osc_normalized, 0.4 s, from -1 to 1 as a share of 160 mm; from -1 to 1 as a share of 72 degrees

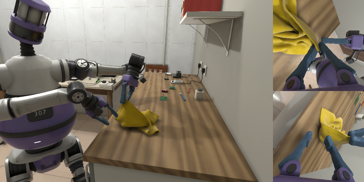R 440 262 962, -5 67 -74, 24 73 64, 39. L 434 340 1025, 24 -49 -84, 31 -78 54, 3. Camera 1106 -39 1340, -79 53 -32, 55 83 1

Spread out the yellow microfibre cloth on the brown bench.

[0.028, -0.115, 0.195, 0.150, 0.244, -0.245, 0.11, 0.089, 0.002, 0.478, 0.248, 0.053, 0.137, 0.88]
